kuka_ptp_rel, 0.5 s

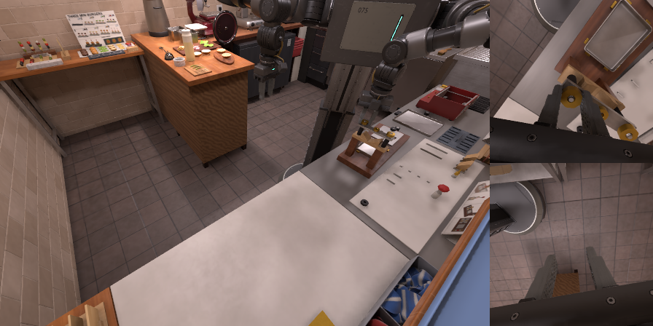R joints 112 53 -112 124 -80 9 96, 432 -350 1182, 0 0 -100, 89 -45 0, 42. L joints 101 3 -116 130 -64 -7 -153, 337 72 1087, 0 0 -100, 11 99 0, 26. Torso joints 934. Base. Camera 1214 -164 1580, -66 -24 -71, -34 94 0

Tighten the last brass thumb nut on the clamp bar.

L: PTP_REL {A1 -0.12, A2 0.05, A3 0.14, A4 -0.10, A5 -0.16, A6 0.05, A7 6.39}
L: GRIP(36.5)
